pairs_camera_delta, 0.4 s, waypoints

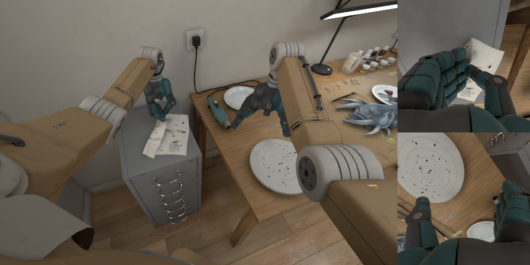R 238 -32 708, 0 66 75, -91 -31 28, 156, tips 0 -96 181, 43 93 184, 14 93 184, -14 93 184, -43 93 184. L -174 -102 889, 0 65 76, 94 -26 22, 0, tips 0 15 179, 43 -5 183, 14 -5 183, -14 -5 183, -43 -5 183. Camera 678, 0 -65 -76

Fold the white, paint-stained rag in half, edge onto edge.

R: position x=+0 y=+0 z=+0 | L: position x=+31 y=+4 z=+15 rotation rx=-0.1 ry=-1.7 rz=-1.4 thumb thumb_x=+0 thumb_y=-22 thumb_z=-10 index index_x=+0 index_y=+10 index_z=-4 middle middle_x=+0 middle_y=+10 middle_z=-4 ring ring_x=+0 ring_y=+10 ring_z=-5 little little_x=+0 little_y=+10 little_z=-4
